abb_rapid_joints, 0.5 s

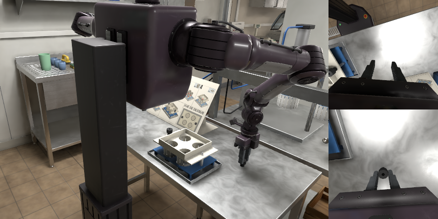R joints 82 27 -125 85 -51 -4 -120, 463 -158 894, 0 0 -100, 100 -3 0, 27. L joints 86 90 -111 132 -70 -17 109, 282 333 1018, 0 0 -100, 34 94 0, 45. Torso joints 906. Base. Camera -412 -619 1501, 61 69 -39, 76 -65 4
T_ROB_R: MoveAbsJ [82.3,27.4,-124.8,85.1,-50.8,-4.1,-119.6], vmax, fine, tool0;
T_ROB_R: g_MoveTo 26.6;
T_ROB_L: MoveAbsJ [85.5,90.0,-111.3,132.0,-70.2,-17.1,109.0], vmax, fine, tool0;
T_ROB_L: g_MoveTo 44.8;
Set_torso [905.8];
Set_base [0.0,0.0,0.0];

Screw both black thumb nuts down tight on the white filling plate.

T_ROB_R: MoveAbsJ [85.8,29.5,-123.9,90.4,-53.7,-4.1,-118.5], vmax, fine, tool0;
T_ROB_R: g_MoveTo 0.0;
T_ROB_L: MoveAbsJ [85.0,87.1,-111.2,133.0,-70.3,-18.0,112.8], vmax, fine, tool0;
Set_base [0.2,0.0,0.0];
